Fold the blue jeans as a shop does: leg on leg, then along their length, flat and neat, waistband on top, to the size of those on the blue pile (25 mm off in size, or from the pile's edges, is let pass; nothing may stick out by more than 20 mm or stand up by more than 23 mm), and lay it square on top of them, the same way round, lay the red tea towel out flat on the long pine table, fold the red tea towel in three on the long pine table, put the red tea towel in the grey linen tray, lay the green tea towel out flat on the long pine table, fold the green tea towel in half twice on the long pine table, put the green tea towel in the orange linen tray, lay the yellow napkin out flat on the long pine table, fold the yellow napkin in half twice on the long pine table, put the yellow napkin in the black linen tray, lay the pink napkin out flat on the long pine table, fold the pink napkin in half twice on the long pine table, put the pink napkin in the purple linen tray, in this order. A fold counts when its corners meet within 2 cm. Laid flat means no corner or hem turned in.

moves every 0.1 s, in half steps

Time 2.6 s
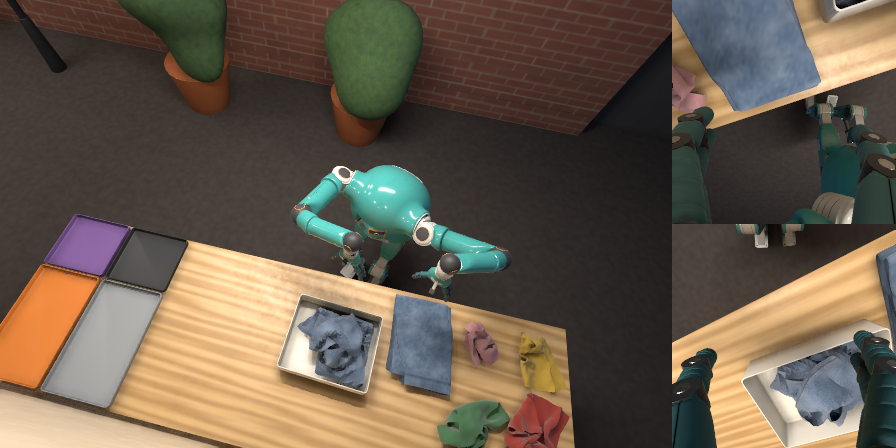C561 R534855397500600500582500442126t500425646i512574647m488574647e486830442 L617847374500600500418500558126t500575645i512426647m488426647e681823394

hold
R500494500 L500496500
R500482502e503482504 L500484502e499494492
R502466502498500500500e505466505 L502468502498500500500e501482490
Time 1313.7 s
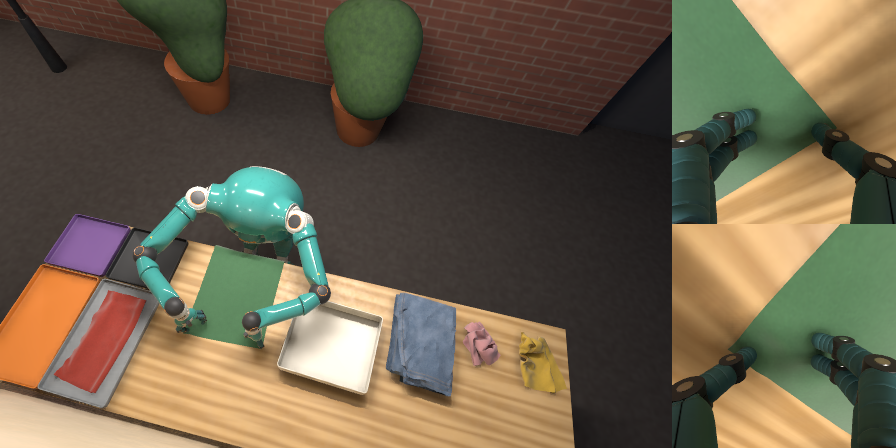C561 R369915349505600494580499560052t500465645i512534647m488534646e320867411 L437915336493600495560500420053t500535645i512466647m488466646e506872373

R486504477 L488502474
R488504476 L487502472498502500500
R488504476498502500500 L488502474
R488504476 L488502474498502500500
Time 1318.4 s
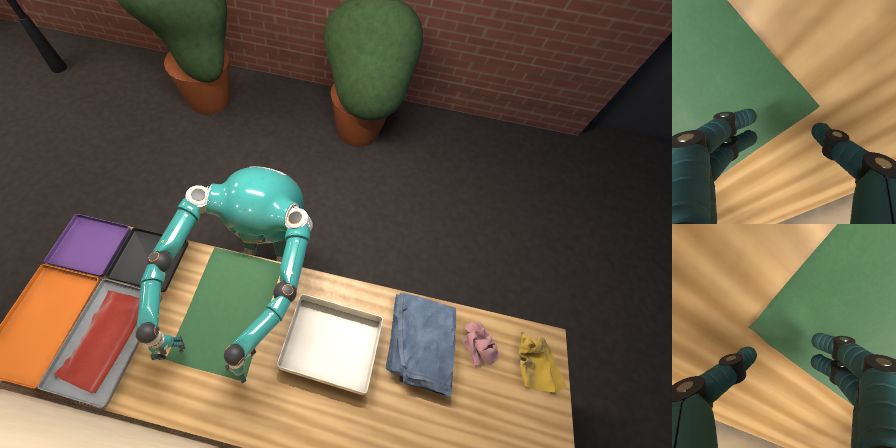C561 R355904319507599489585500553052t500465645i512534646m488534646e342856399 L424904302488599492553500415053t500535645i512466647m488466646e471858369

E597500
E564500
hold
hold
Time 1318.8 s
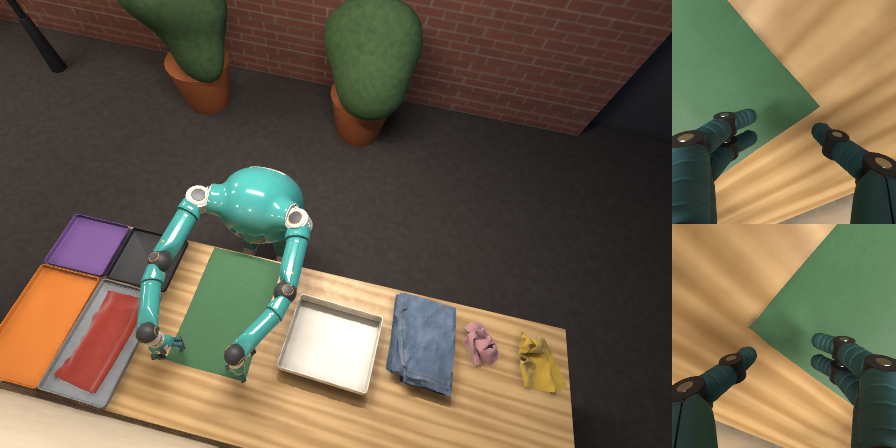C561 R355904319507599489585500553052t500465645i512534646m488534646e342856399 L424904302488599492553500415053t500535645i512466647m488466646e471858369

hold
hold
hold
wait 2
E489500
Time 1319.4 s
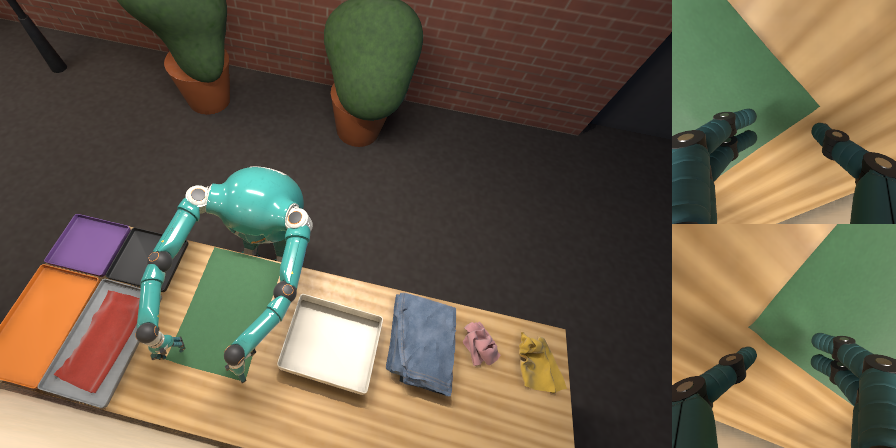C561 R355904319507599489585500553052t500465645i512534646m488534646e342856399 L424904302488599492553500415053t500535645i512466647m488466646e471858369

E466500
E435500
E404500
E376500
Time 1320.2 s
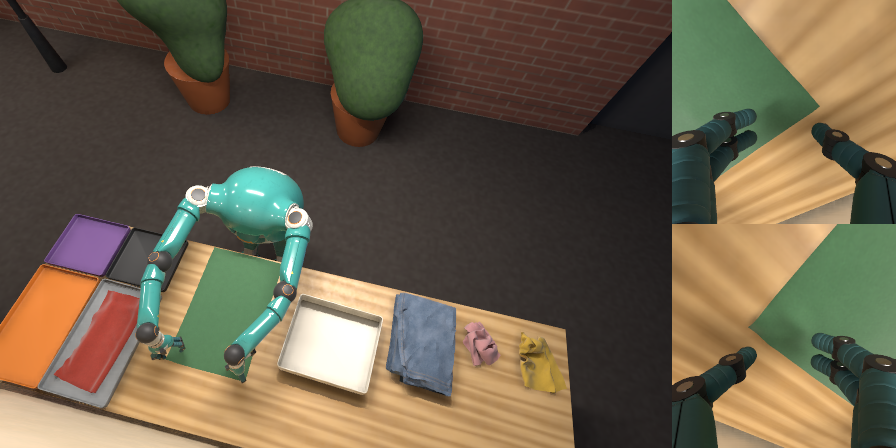C561 R355904319507599489585500553052t500465645i512534646m488534646e342856399 L424904302488599492553500415053t500535645i512466647m488466646e471858369

E373500
E400500
E433500
hold
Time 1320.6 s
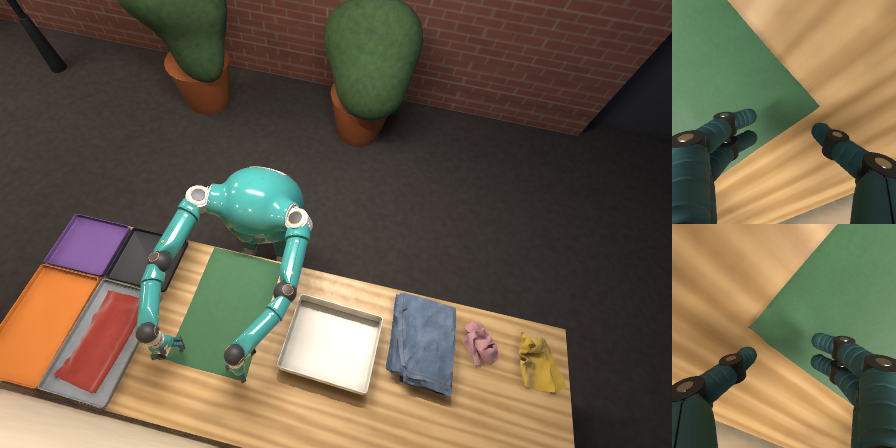C561 R355904319507599489585500553052t500465645i512534646m488534646e342856399 L424904302488599492553500415053t500535645i512466647m488466646e471858369

hold
hold
hold
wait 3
R499512502502500501500 L502512497
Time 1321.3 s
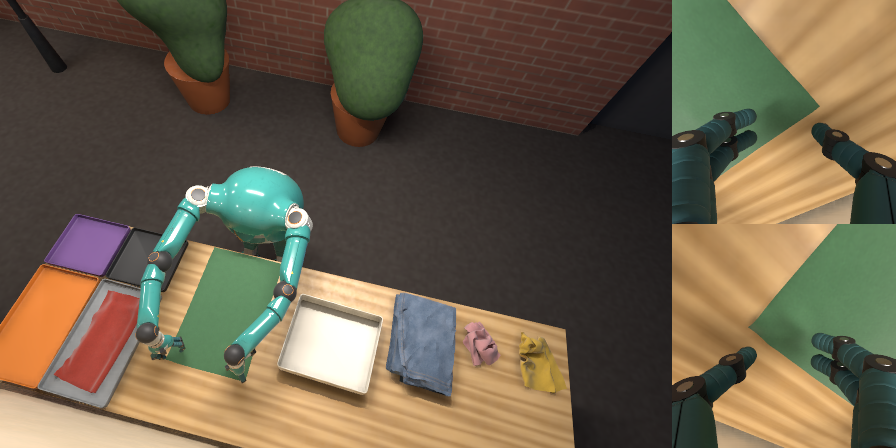C561 R355904319507599489585500553052t500465645i512534646m488534646e342856399 L424904302488599492553500415053t500535645i512466647m488466646e471858369

R497526500 L502524494501502498500
R497532500503500502500 L502532494502502497500
R494530501503500502500 L504532495
R496528502502500504500 L505532496502500497500
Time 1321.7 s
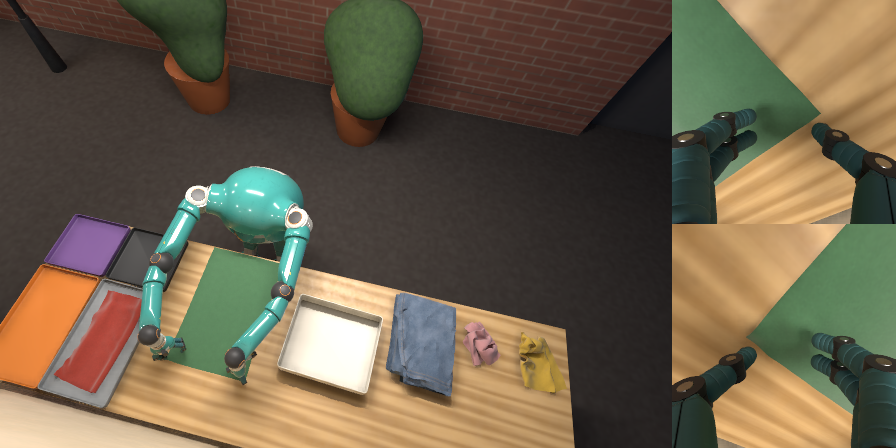C561 R354910319506599491585500553052t500465645i512534646m488534646e344859399 L425910301490599493552500415053t500535645i512466647m488466646e469860369

R497528500502500504500 L504528495
R497518500 L500514497
hold
hold
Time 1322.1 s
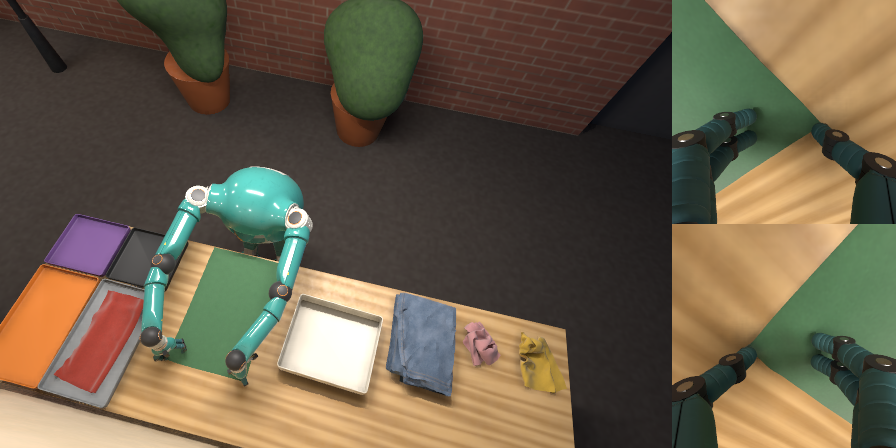C561 R353914319504600492585501553052t500465645i512534646m488534646e344860398 L425914301491599494552500415053t500535645i512466647m488466646e466861370

L500500500
hold
R500502500 L498502499
R500504500 L500504500
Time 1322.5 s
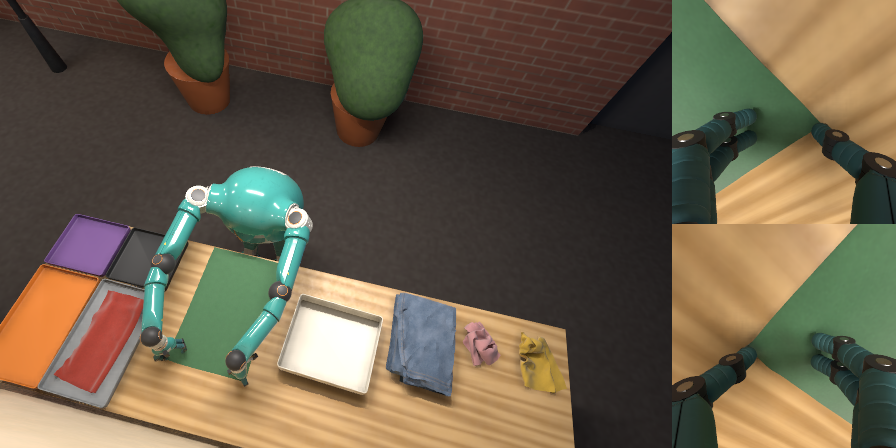C561 R353914319504600492585501553052t500465645i512534646m488534646e344860398 L425914301491599494552500415053t500535645i512466647m488466646e466861370

R500506500 L500506500
R501506498 L500506500
R501506498 L498506499
R501506498 L498506499i500499500
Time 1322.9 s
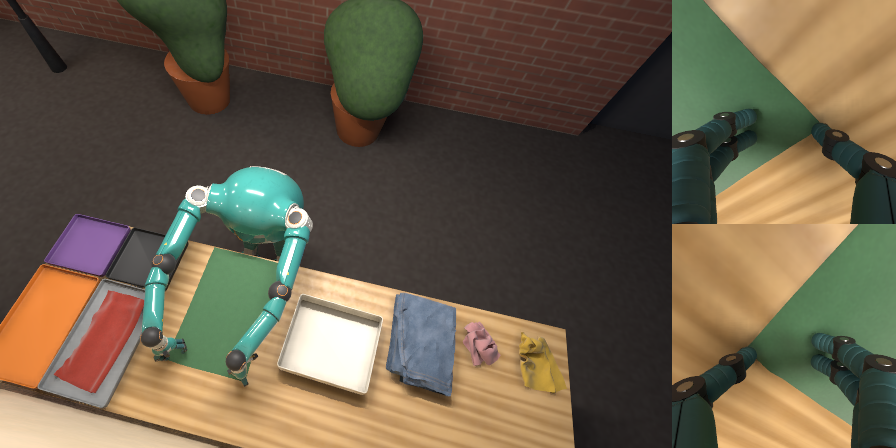C561 R354915319504600492585501553052t500465645i512534646m488534646e345861398 L425915301491599494552500415052t500535645i512466647m488466646e466861370

hold
Ri500501501 L498506499
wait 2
Rt500504500i500497501m500496500 Lt500496500i500503500m500504500
R504506501t500505500i500496501m500495500 L498506503t500495500i500504500m500505500
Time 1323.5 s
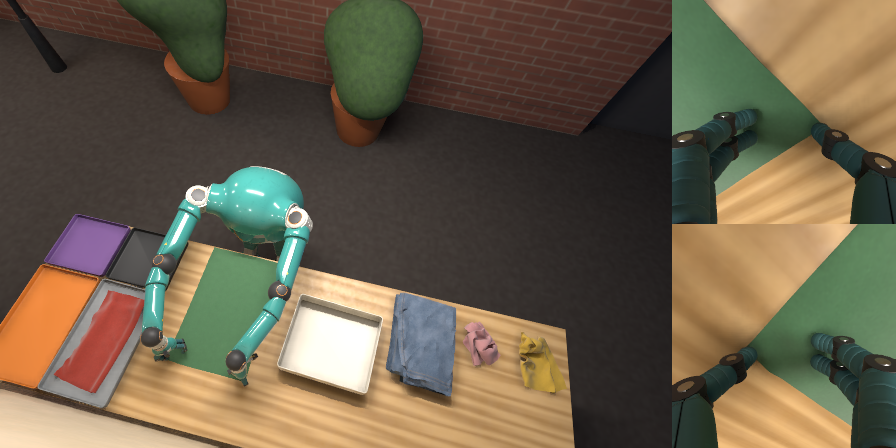C561 R354915319504600492585501553049t500466645i512533646m488532646e345861398 L425915301490599494552500415050t500534645i512467646m488467646e465861370

R509506504 L494506508i500504500
R512508507t500505500i500495500m500495500 L492506511t500495500i500504501m500505500
R512506507t500505500i500496500m500495500 L492506511t500495500i500504501m500505500
R512506507t500505500i500497501 L492506511t500495500i500503501m500505500
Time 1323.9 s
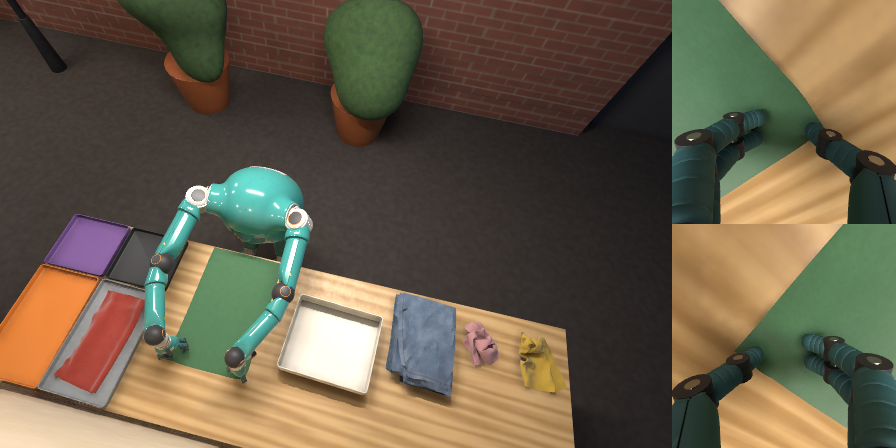C561 R356915321504600492585501553036t500472645i512524645m488527646e342862399 L424915303491599494552500415036t500528645i512476645m488473646e469863369

R512506507t500505500i500498501m500496500 L490506513t500495500i500503501m500505500
R514506508t500505500i500498501m500496500 L492506514t500495500i500502501m500505500
R512506507t500505500i500499501m500496500 L493506512t500495500i500502501m500505500
R506506505t500505500i500499502m500496500 L495508506t500495500i500502501m500505500
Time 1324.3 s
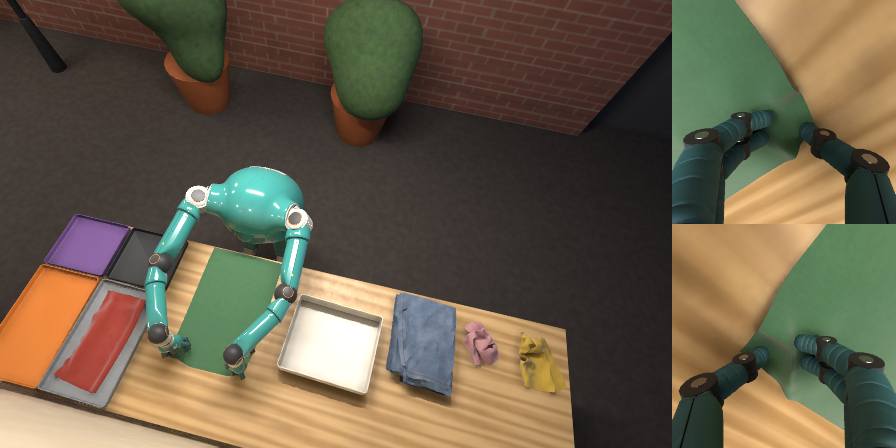C561 R359916322504600492585501553024t500478645i512517645m488522646e340862400 L422915306491599494552500415025t500523645i512482645m488479646e472864369

R503506502t500505500i500499502m500496500 Lt500495500i500502501m500505500
Rt500505500i500499502m500496500 Lt500495500i500502501m500505500
R500508500t500505500i500498501m500496500 Lt500495500i500502501m500505500
Rt500505500i500498501m500496500 L500508500t500495500i500502501m500505500
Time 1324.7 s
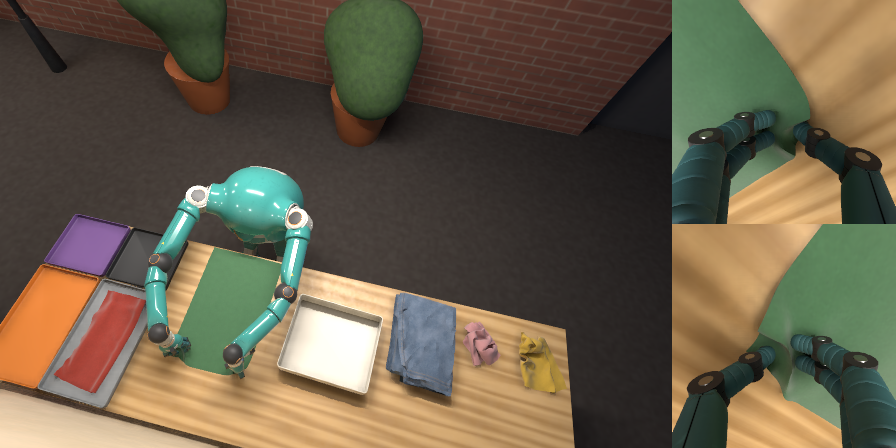C561 R359915323504600492585501553015t500484645i512514645m488518646e340862400 L422915306491599494552500415015t500517645i512485646m488485647e471864369

Rt500505500i500498501m500496500 Lt500495500i500503501m500505500
Rt500505500i500498501m500496500 Lt500495500m500505500
Rt500505500i500497501m500496500 Lt500495500i500503501m500505500
R497506498t500505500m500496500 Lt500495500i500503501m500505500
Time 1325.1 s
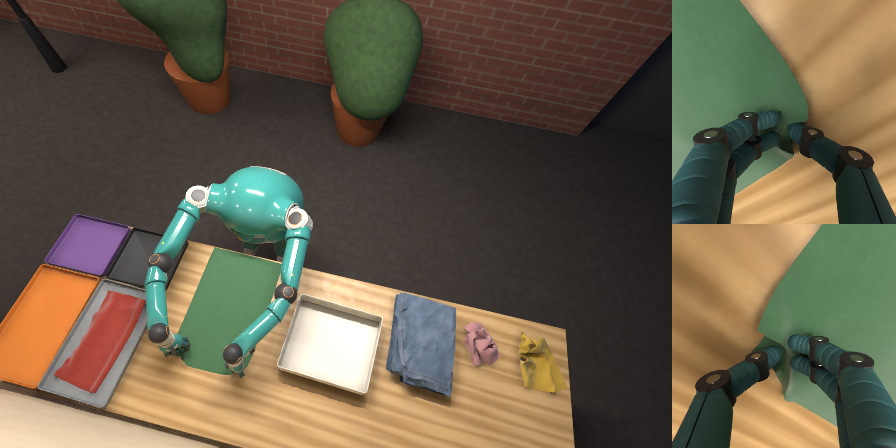C561 R359915323504600492585501553006t500489645i512511646m488513646e340862400 L422915306490599494552500415006t500511645i512488646m488490647e472864369

Rt500505500i500497501m500496500 Lt500495500i500503501m500505500
R498508499t500505500i500497501m500496500 Lt500495500i500503501m500505500
Rt500505500i500496501m500496500 L501508498t500495500i500504501m500505500
Rt500506500i500496501m500495500 Lt500495500i500504501m500506500
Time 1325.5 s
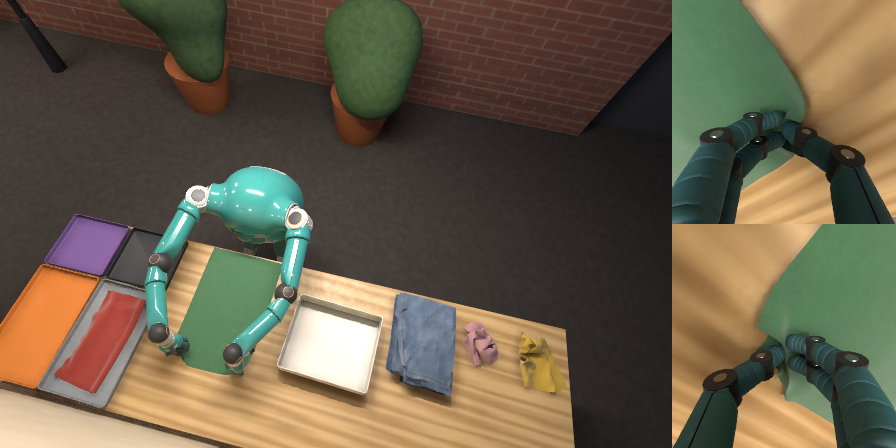C561 R359915323504600492585501553001t500493646i512509647m488511647e340862400 L422915306490599494552500415000t500506646i512492646m488495647e472864369

Rt500501499i500495500m500494499 Lt500495500i500504501m500505500
R497508498i500499500m500493499 Li500502500
Rm500492498 L501508496t500489495i500508497m500509496
Rm500493499 Lt500479488i500516493m500517491
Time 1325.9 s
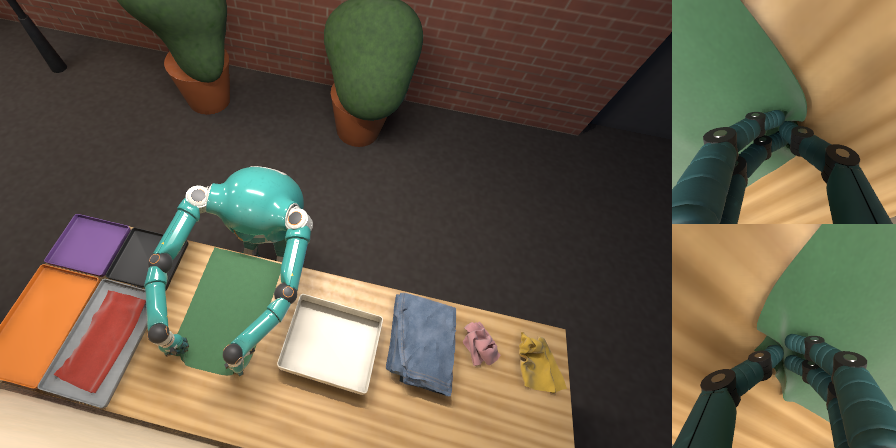C561 R359915322504600492585501553000t500491646i512509647m488507648e340862400 L422915306491599494552500415000t500503646i512493647m488499647e471864369

Rm500493499 L501508498t500473482i500522489m500522487
R498506499t500507497i500496498m500495497 Lt500476484
Rt500517491i500488495m500488493 Lt500481487i500514492
Rt500526485i500481491m500481489 L498504499m500517490
Rt500528483i500479490m500478488
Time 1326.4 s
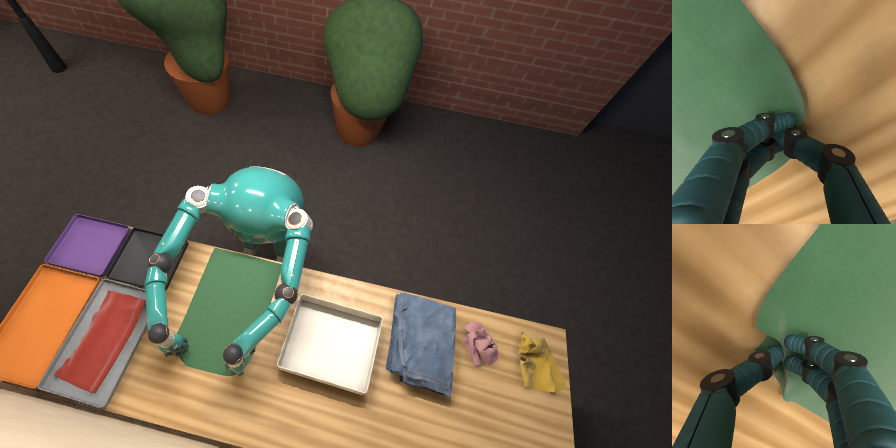C561 R359915322504600492585501553000t500491646i512508646m488507647e340862400 L422916306491599494552500415000t500496642i512503643m488502645e472864369

Li500511494
Rt500527484
hold
hold
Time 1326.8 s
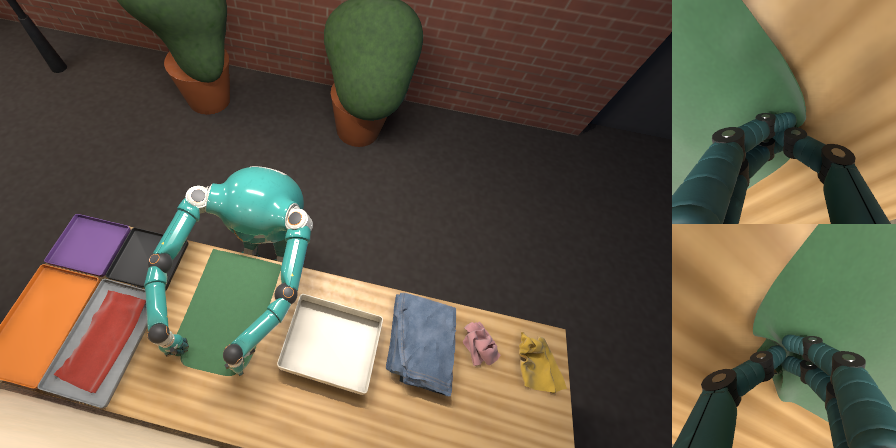C561 R359915322504600492585501553000t500494645i512506645m488504646e340862400 L422916306491599494552500415000t500496642i512503643m488502645e472864369

R497508500i500482491
hold
hold
hold
R498496503 L500492503
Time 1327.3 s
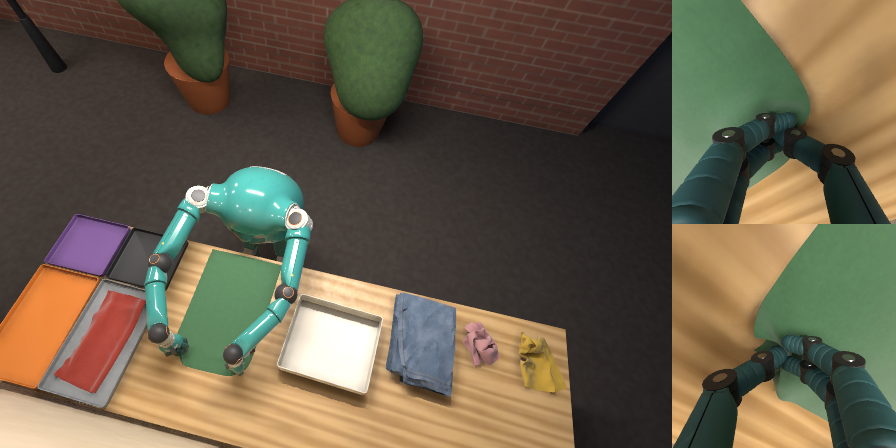C561 R359915322504600492585501553000t500494645i512506645m488504646e340862400 L422916306491599494552500415000t500496642i512503643m488502645e472864369

R498484506 L501482506
R499476504 L502474507
R499472504t500524485 L501472508
R499472504 L500472507
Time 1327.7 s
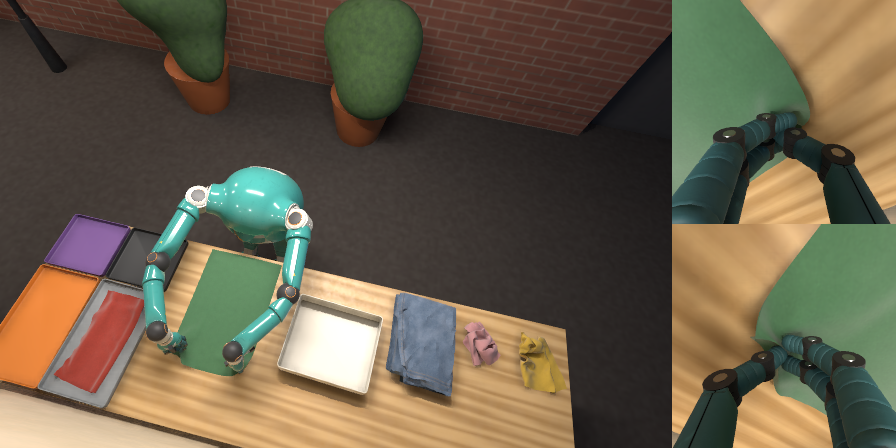C561 R359910324504600492585501553000t500494645i512506645m488504646e338860400 L422910308491599494552500415000t500496642i512504642m488502645e474863369

R501474506 L499474504
R502484504 L502484501
R500494503
L500500500t500509503i500491504m500494501
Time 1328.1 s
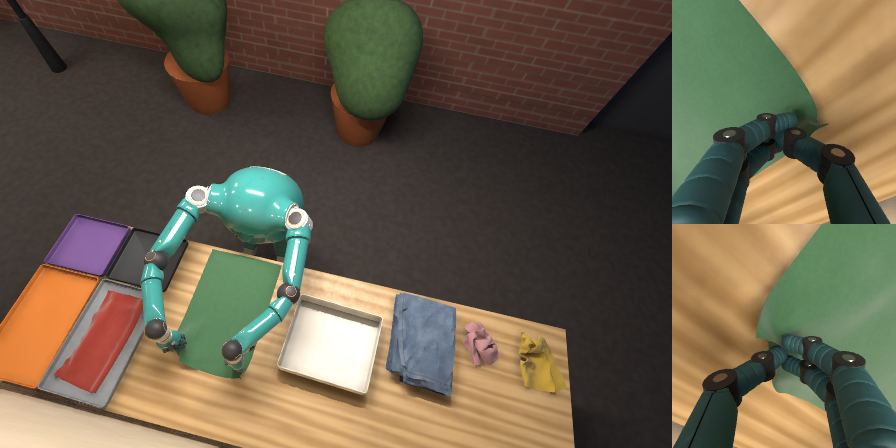C561 R359907324504600492585501553000t500494645i512506645m488504646e337859401 L422907308491599494552500415000t500496642i512504642m488502645e474861369

hold
Lm500494502
Lt500504502i500495502m500498501
Lt500501500i500498501m500501500
Lt500499500i500499501m500503499
Lm500502499 E503500
Li500499501 E521500
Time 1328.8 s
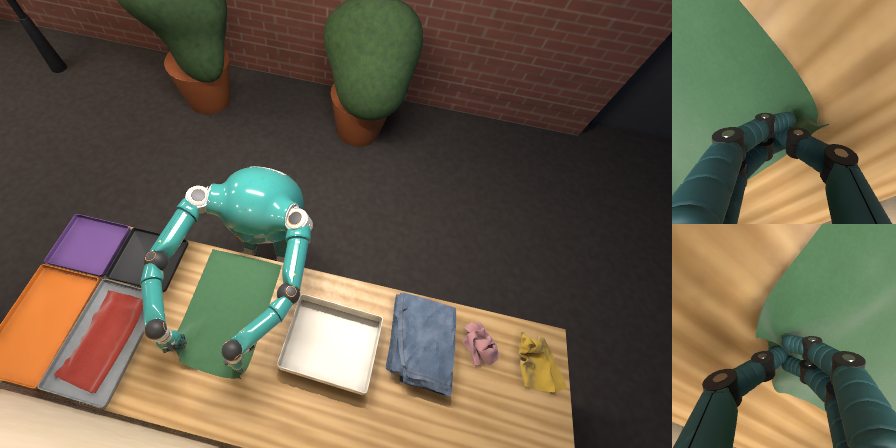C561 R359907324504600492585501553000t500494645i512506645m488504646e337859401 L422907308491599494552500415000t500498642i512502644m488501645e474861369

Lt500505502i500494502m500497501 E551500
Lt500507503i500493503m500495502 E584500
Lt500506502i500494502m500497501 E608500
Lt500502501i500497501m500500499 E616500
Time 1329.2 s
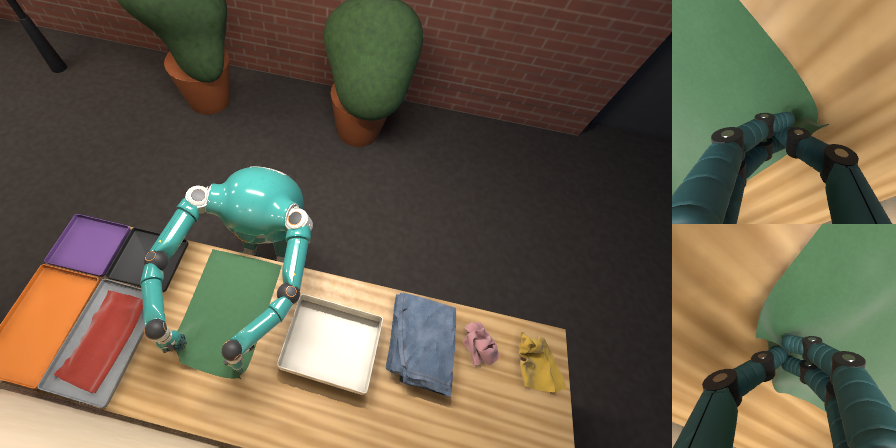C561 R359907324504600492585501553000t500494645i512506645m488504646e337859401 L422907308491599494552500415000t500498643i512502644m488500645e474861369

Lt500501500i500498501m500501499 E606500
Lt500497498i500501499m500504498 E578500
Lt500495497i500502499m500505498
Lt500494497i500503499m500506498
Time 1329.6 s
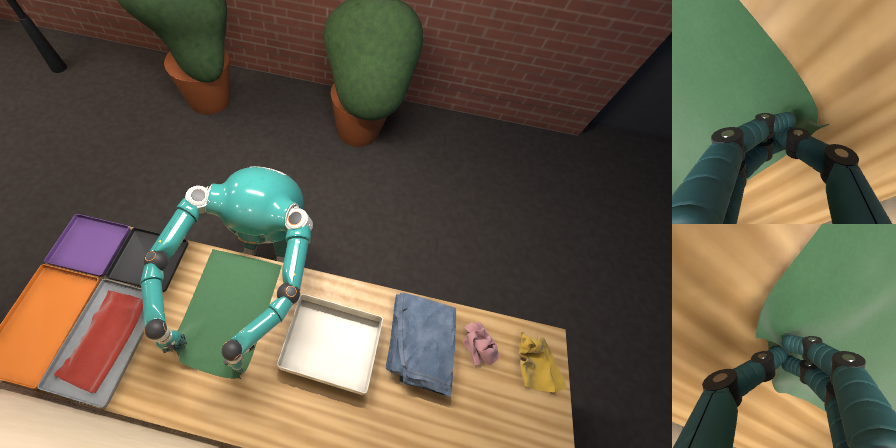C561 R359907324504600492585501553000t500494645i512506645m488504646e337859401 L422907308491599494552500415000t500498642i512502643m488501644e474861369

Lt500493496i500503498m500506497
Lt500496498i500501500m500504498
Lt500499500i500498501m500501499
Lt500498499i500499501m500502499
Lt500499500i500498501m500501500
Lt500501500i500497501m500501500
Lt500502501i500497502m500499500
Lt500504501i500495502m500498500
Lt500501500i500498501m500501499
Lt500499499i500499500m500503499
Lt500493496i500504498m500507497
hold
Lt500494497i500502499m500505497
Lt500496498i500501500m500503498
Lt500497498i500500501
Li500501500
Li500500499m500503499
Li500500499
Lt500495497i500502499m500505498
Lt500493496i500504499m500507497
Li500503499
Lt500496498i500501500m500504498
Lt500498499i500499500m500502499
hold
Lt500498499m500502499
Lt500497498m500503498
Lt500496498i500501500m500504498
Lt500495498
Lt500494497i500502499m500505498
Lt500499499i500499500m500502499
Lt500503501i500496502m500499501
Lt500501501i500497502m500501500
Lt500496498i500501500m500504498
Lt500499500i500498501m500501499
Lt500505502i500494502m500497501
Lt500504502i500495502
Lt500502501i500497501m500499500
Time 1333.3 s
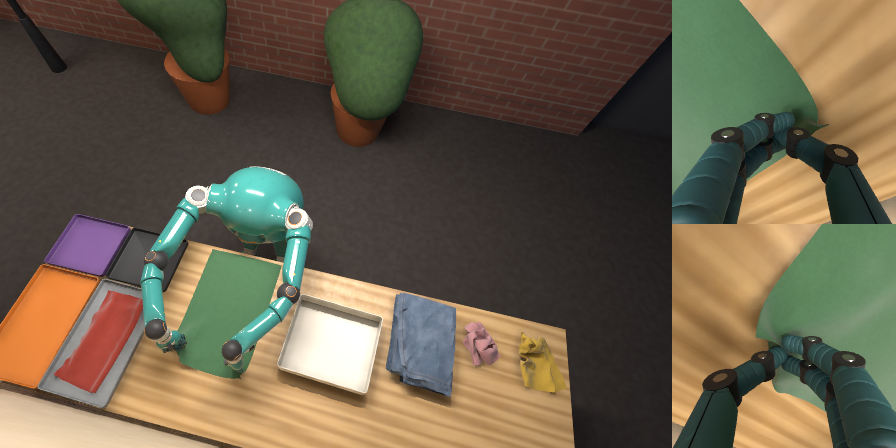C561 R359907324504600492585501553000t500494645i512506645m488504646e337859401 L422907308491599494552500415000t500498642i512502643m488500645e474861369

Lt500500499i500499501m500502500
Lt500501500i500498501m500501500
L496500501501500498500t500509502i500490502m500493501
L492500500501500496500t500519503i500475504m500481502
L489502497503500495500t500531504i500471504m500468502
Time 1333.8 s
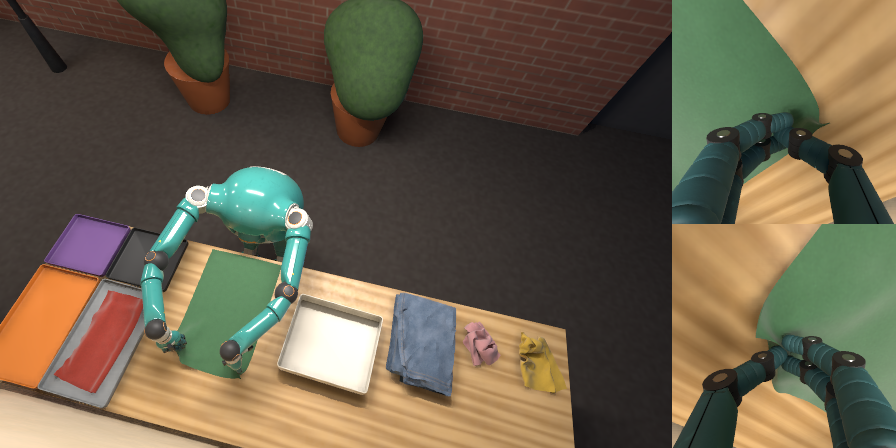C561 R359907324504600492585501553000t500494645i512506645m488504646e337859401 L421907308493600495552499415000t500501640i512497643m488496644e472860369

L487504497504500493500t500536505i500466505m500471503
L487504497504500493500t500526502i500477501m500477501
L489504497504500493500i500488500
L495506495502500493500
